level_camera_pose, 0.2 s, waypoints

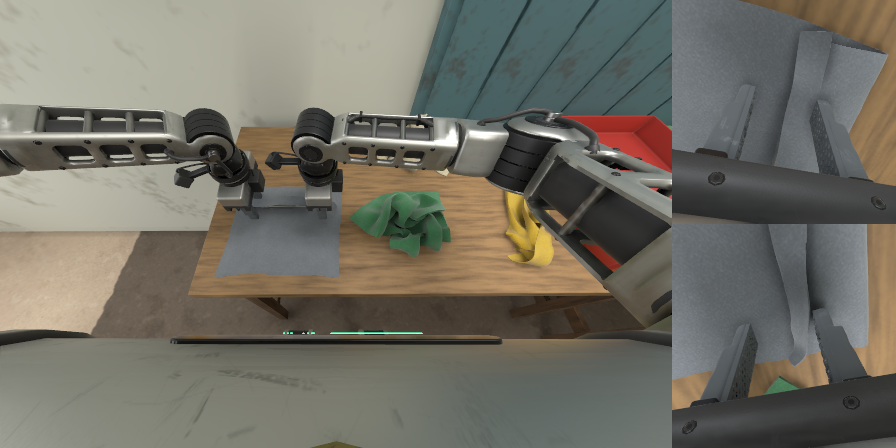R -32 432 301, 0 99 10, -1 -10 99, 45. L -190 433 302, -1 99 10, -1 -10 99, 45. Base. Head 0 60. Camera 1268, 0 87 50, 100 0 0
R492608325500599510499490599045 L453608326499599510499490599045 B500500500 E500500

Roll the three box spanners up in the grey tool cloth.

R492608324500600510499490600045 L453608324500600510499490600045
